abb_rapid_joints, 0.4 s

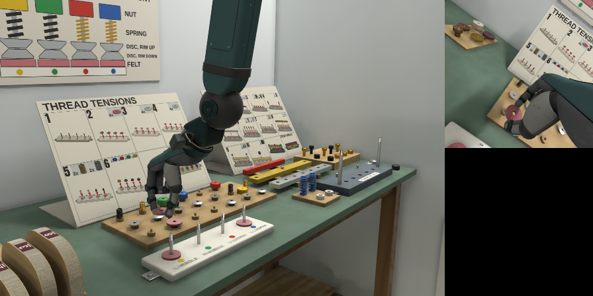R joints -15 81 88 -29 14, 601 169 73, 1 15 -99, 100 7 2, 18, tips 15 24 124, 15 69 125, 6 44 67. Torso joints 918. Camera -18 574 341, 72 -66 -20, -68 -74 0
MoveAbsJ [-15.0,81.2,88.5,-28.8,13.8], vmax, fine, tool0;
g_MoveTo 17.6;
Set_thumb [15.2,23.7,124.0];
Set_index [15.2,68.9,125.2];
Set_middle [6.2,43.8,66.8];
Set_torso [918.2];

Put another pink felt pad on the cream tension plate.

MoveAbsJ [-14.1,78.5,102.3,-39.9,13.7], vmax, fine, tool0;
g_MoveTo 2.6;
Set_thumb [15.3,28.7,123.2];
Set_index [15.6,64.4,124.4];
Set_middle [6.1,43.8,66.7];
